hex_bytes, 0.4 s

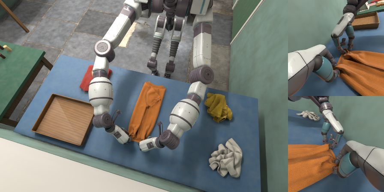R -129 1033 147, 22 97 13, 54 -1 -84, 0, tips 23 44 152, 24 74 153, 9 54 90. L -17 1033 108, -13 97 22, 88 1 48, 0, tips 23 -47 150, 25 -69 151, 9 -54 88. Base. Camera 1053, -2 92 40, 100 2 0

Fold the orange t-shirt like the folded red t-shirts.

803826805800800800FFF80D86F7D78147897D98028027C57FF7E37FE800800800FFF8007CE7F78068337FC8018017C4800800800
